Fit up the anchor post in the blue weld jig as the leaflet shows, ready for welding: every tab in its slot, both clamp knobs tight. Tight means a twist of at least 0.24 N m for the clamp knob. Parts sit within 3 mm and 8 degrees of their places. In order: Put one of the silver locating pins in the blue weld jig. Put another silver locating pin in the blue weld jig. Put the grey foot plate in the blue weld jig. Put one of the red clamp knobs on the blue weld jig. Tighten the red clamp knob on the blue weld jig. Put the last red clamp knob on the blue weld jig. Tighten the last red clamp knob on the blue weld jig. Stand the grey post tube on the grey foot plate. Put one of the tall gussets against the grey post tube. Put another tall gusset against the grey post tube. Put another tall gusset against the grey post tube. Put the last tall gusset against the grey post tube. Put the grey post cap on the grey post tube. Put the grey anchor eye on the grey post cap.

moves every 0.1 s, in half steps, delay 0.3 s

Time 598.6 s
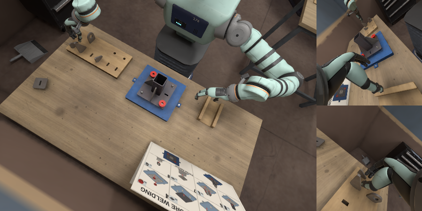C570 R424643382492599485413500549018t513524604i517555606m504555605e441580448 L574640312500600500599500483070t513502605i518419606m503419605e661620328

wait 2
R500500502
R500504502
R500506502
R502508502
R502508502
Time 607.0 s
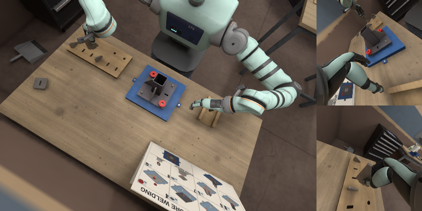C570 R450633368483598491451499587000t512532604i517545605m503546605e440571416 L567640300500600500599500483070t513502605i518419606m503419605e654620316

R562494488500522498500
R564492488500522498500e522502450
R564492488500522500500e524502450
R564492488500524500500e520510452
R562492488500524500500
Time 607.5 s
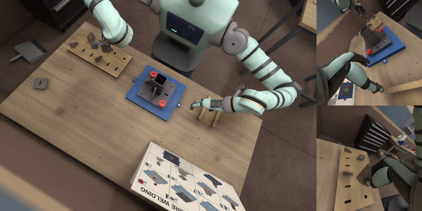C570 R466632364482598495469499595000t512532604i517545605m503546605e445572402 L567640300500600500599500483070t513502605i518419606m503419605e654620316

R560494486500522500500
R562494486500522500500
R564494486500524500500
R564494488500524500500
R562496488498522500500
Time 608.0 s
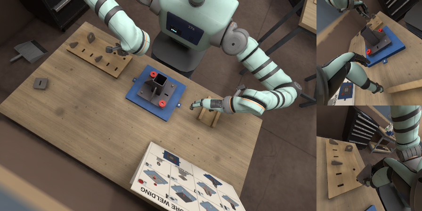C570 R485631359479598500492498600000t512532604i517545605m503546605e450575389 L567640300500600500599500483070t513502605i518419606m503419605e654620316

R560494486498522500500
R562492484500524498500
R562492482500522498500
R558492480500518500500
R556494476498516500500
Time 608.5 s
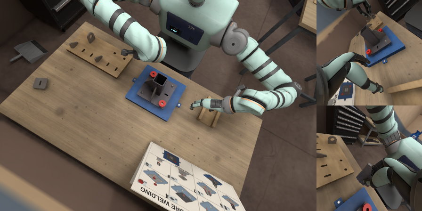C570 R503630354479598505514498599000t512532604i517545605m503546605e457583377 L567640300500600500599500483070t513502605i518419606m503419605e654620316

R556496476498516498500
R558496476500516498500
R560494476500516500500
R560492476498516500500
R560494476498516498500e546522472
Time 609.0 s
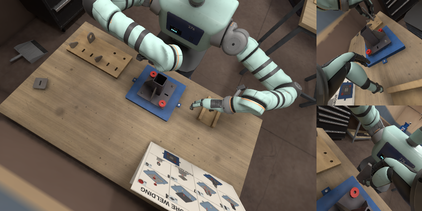C570 R517629348480598508527498596000t512532604i517545605m503546605e467588368 L567640300500600500599500483070t513502605i518419606m503419605e654620316

R558494476498516498500
R552496474498516500500
R546502468498514500500
R540510462498512498500
R528518456498512498500
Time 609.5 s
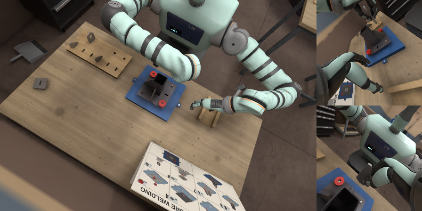C570 R533628340481598511541498591000t512532604i517545605m503546605e481592361 L567640300500600500599500483070t513502605i518419606m503419605e654620316

R516524452498510500500
R502530452498506500500
R492534456
R480538462
R474542470
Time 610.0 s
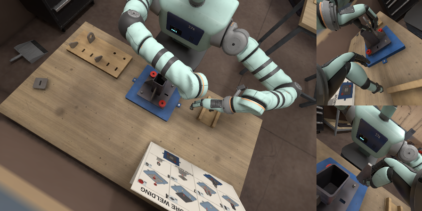C570 R540634328482598513550497587000t512532604i517545605m503546605e494595357 L567640300500600500599500483070t513502605i518419606m503419605e654620316

R474542486
R476540500
R480532508
R486520510
hold
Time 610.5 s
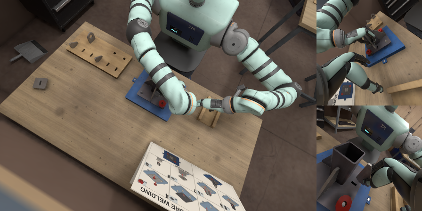C570 R535647321483598513550498587000t512532604i517545605m503546605e496601356 L567640300500600500599500483070t513502605i518419606m503419605e654620316

R498500506
hold
R498496504
hold
R496498506
R494498510500502500500
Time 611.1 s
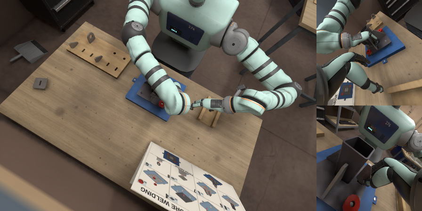C570 R533650321483598512550498587000t512532604i517545605m503546605e493602356 L567640300500600500599500483070t513502605i518419606m503419605e654620316

R496498510
R498500506
hold
R500500504
R500500506
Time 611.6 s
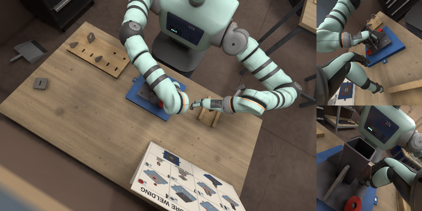C570 R532650322483598512551498586000t512532604i517545605m503546605e491603356 L567640300500600500599500483070t513502605i518419606m503419605e654620316

R498500506
R498500504
R500500504
R500500504
R498502504
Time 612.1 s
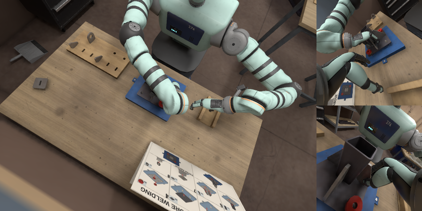C570 R532651322483598512551498586000t512532604i517545605m503546605e491603356 L567640300500600500599500483070t513502605i518419606m503419605e654620316

hold
hold
R500496504
hold
hold
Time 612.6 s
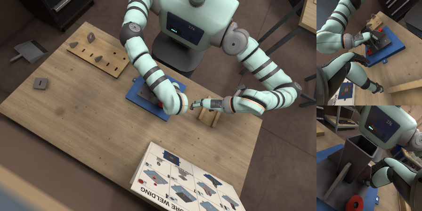C570 R532652322483598513551498586000t512532604i517545605m503546605e491604356 L567640300500600500599500483070t513502605i518419606m503419605e654620316

hold
R498496506
hold
hold
hold
R500498506
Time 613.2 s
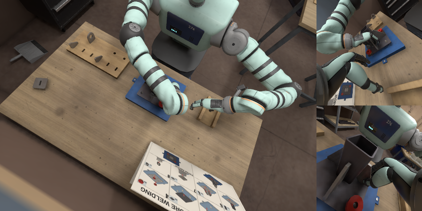C570 R532652322483598512551498586000t512532604i517545605m503546605e491604356 L567640300500600500599500483070t513502605i518419606m503419605e654620316

R500500506
R498500504
R498500504
R500500504
R500500504
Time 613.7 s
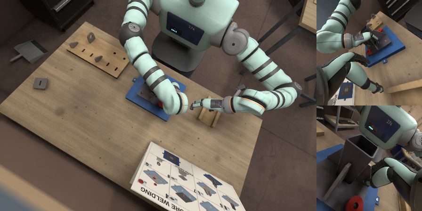C570 R532652322483598512551498586000t512532604i517545605m503546605e491604356 L567640300500600500599500483070t513502605i518419606m503419605e654620316

R500500504
R500502504
hold
R500504504
hold
R498506504
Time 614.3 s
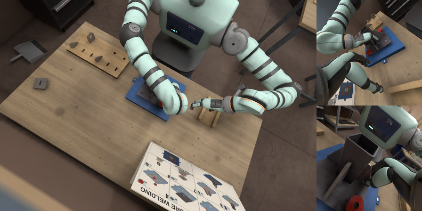C570 R532653322483598512551498586000t512532604i517544605m503545604e491604356 L567640300500600500599500483070t513502605i518419606m503419605e654620316

R498498502
hold
R500498504
hold
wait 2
R498498504t501512496i500491497m501496499
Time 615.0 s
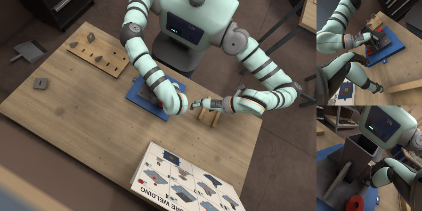C570 R532652322483598512551498586000t512532604i517545605m503546604e491604356 L567640300500600500599500483070t513502605i518419606m503419605e654620316

Rt500501500i500499500m500499500
Rt500499500i500501500m500501500
R498500504t500499499i499501499m500502499
Rt500498499i500502499m500502499
Rt500498500i500503500m500503500
Rt500493500i500509500m500507500
Rt501495500i500507500m500506501
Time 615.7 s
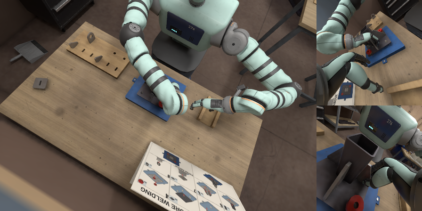C570 R532653322483598512551498586005t512530604i517546605m503547604e491604356 L567640300500600500599500483070t513502605i518419606m503419605e654620316

hold
hold
hold
hold
hold
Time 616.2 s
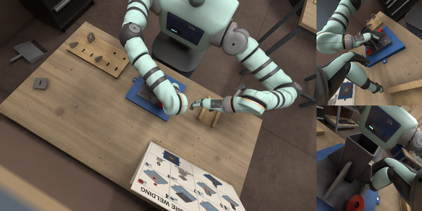C570 R532653322483598512551498586018t513524604i517555605m503554605e491604356 L567640300500600500599500483070t513502605i518419606m503419605e654620316

hold
Re502514498
Rt500498500i500502500m501502500
R502490502t500492500i500507500m501508500
R506478500t500487500i500513500m500513500
R510460496t500483500i500516500m500517500
R514444496t500482500i500518500m500518500
R512434502498498500500t500485500i500514500m500514500
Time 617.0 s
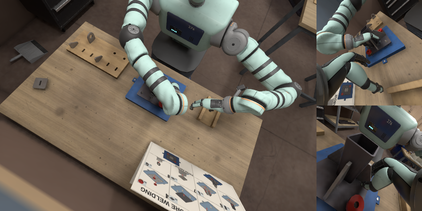C570 R532651322483598513551498586026t513520604i517559605m504559605e492605355 L567640300500600500599500483070t513502605i518419606m503419605e654620316

R506426510498494500500t500491500
R498424518500490500500
R492426524500490500500e504456510
R480440528500486496500e482462514
R464458530498480492500e464458518
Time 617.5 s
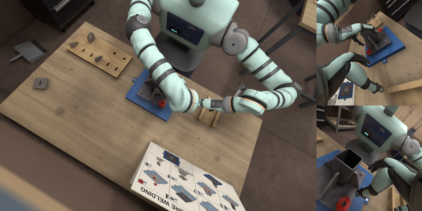C570 R535635321482598511548499588069t513499604i517580605m503580605e498592357 L567640300500600500599500483070t513502605i518419606m503419605e654620316

R446476532498478490500e450458524 Le498502498
R434490534498476488500
R428496534496474488500
R424496534496472488500
R426498532496472486500
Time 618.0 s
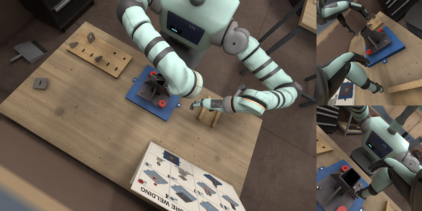C570 R526623328487599506532498595070t513498604i517580605m503580605e485581363 L567640300500600500599500483070t513502605i518419606m503419605e654620316

R428498530496472486500
R428502526498472490500
R428506522500470496500
R428508518500470498500e486468530
R428508514500470500500e492468530
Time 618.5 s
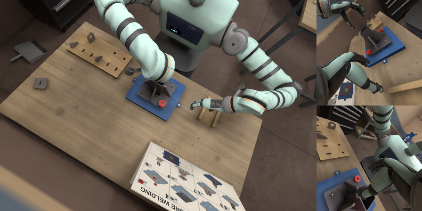C570 R506622335499600500506500600070t513498604i517580605m503580605e468576373 L567640300500600500599500483070t513502605i518419606m503419605e655620316

R426510514500470502500
R424512512500470502500
R424510510500468502500
R428508510500468502500
R430508510498470502500
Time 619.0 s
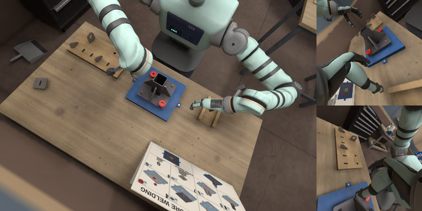C570 R486625339501600500478500597070t513498604i517580605m503580605e463569382 L567640300500600500599500483070t513502605i518419606m503419605e655620316

R428508510498468502500
R426510512500468502500
R426510512500470502500
R426508510500470500500
R426508510500468500500e468510528
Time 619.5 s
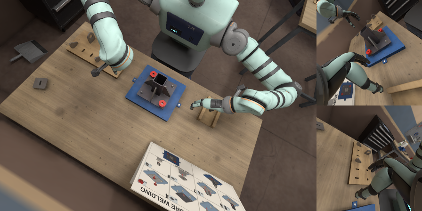C570 R466628341501600500450501586070t513498604i517580605m503580605e458566390 L567640300500600500599500483070t513502605i518419606m503419605e655620316

R424510512498468502500e466514530
R424510512498468502500e470512530
R426512506500470502500
R426516500500474502500
R424522494498476502500
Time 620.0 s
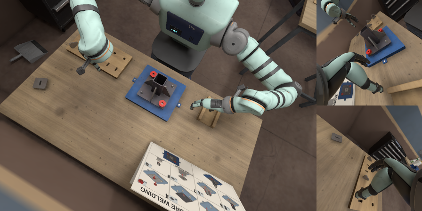C570 R444632344501600500425501566070t513498604i517580605m503580605e449568399 L567640300500600500599500483070t513502605i518419606m503419605e655620316

R424524490498476502500
R426526488498478502500
R426526488498478500500
R424526490498478500500
R424526490498478502500
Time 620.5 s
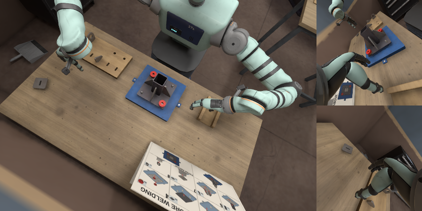C570 R425637342501600500412501548070t513498604i517580605m503580605e443574403 L567640300500600500599500483070t513502605i518419606m503419605e655620316

R424526488498478502500
R424528486498478502500
R426528486498478502500
R428526486498478502500
R432522486498478502500
